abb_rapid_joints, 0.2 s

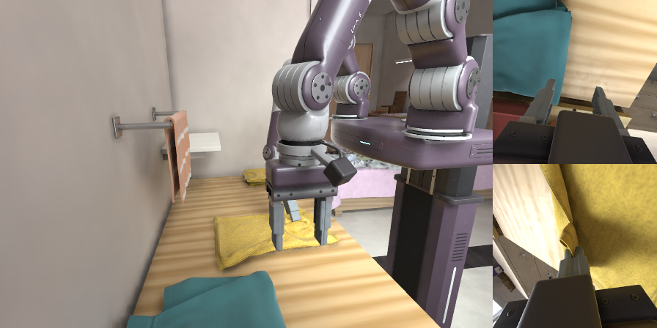R joints -11 26 83 59 77 40 -72, 321 5 838, -12 61 -78, 13 -77 -62, 4. L joints 24 37 11 99 0 33 -114, 435 357 991, -1 0 -100, -100 0 1, 60. Torso joints 792. Base. Camera 567 709 1212, -14 -95 -26, -99 15 -3
T_ROB_R: MoveAbsJ [-11.3,26.5,83.4,59.5,76.9,39.8,-71.9], vmax, fine, tool0;
T_ROB_R: g_MoveTo 3.9;
T_ROB_L: MoveAbsJ [24.1,37.0,11.0,99.3,0.0,33.1,-114.4], vmax, fine, tool0;
T_ROB_L: g_MoveTo 59.6;
Set_torso [792.2];
Set_base [0.0,0.0,0.0];

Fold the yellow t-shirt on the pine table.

T_ROB_R: MoveAbsJ [-7.9,32.2,82.3,56.0,75.1,42.2,-74.9], vmax, fine, tool0;
T_ROB_R: g_MoveTo 0.9;
T_ROB_L: MoveAbsJ [24.1,37.1,10.9,99.4,-0.1,33.0,-114.3], vmax, fine, tool0;
Set_base [0.1,0.0,0.0];
